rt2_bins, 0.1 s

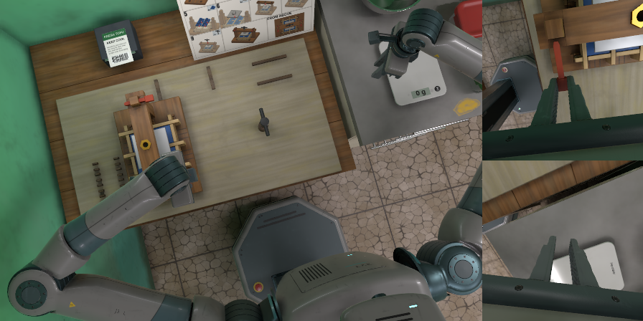R 593 -338 165, 0 0 -100, 84 -54 0, 24. L 441 287 194, 0 0 -100, 100 -5 0, 17. Base. Camera 358 157 1199, 9 -3 -100, -29 -96 0

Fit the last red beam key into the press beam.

0 128 128 128 128 128 128 207 129 129 127 128 128 128 255 128 128 128
